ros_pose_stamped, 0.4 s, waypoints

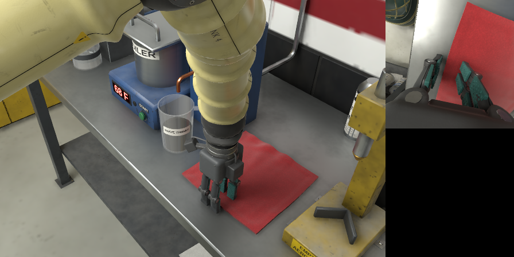R 731 -255 21, 0 0 -100, 100 6 0, 42. Camera 327 -645 698, 49 58 -65, 76 -65 0
pose: {position: {x: 0.7314, y: -0.2547, z: 0.0211}, orientation: {x: 0.685, y: 0.729, z: 0.001, w: 0.001}}
gripper: {position: 0.0424}

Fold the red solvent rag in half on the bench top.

pose: {position: {x: 0.7315, y: -0.2550, z: 0.0178}, orientation: {x: 0.685, y: 0.729, z: 0.000, w: 0.001}}
gripper: {position: 0.0425}
